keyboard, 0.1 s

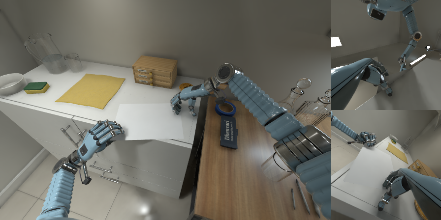R 92 474 448, 16 98 -11, -90 19 39, 58, tips 16 52 128, 25 126 127, 6 126 127, -11 128 122, -27 130 106. L -194 498 344, 68 33 65, -43 90 -1, 34, tips 16 -63 127, 25 -114 128, 6 -114 127, -11 -115 122, -28 -118 106. Camera 497, 0 72 70, 100 0 0

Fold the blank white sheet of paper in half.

R> z3 L> r3 x14 thumb 0 -5 -1 index 0 -2 0 middle 0 -2 0 ring 0 3 0 little 0 3 0
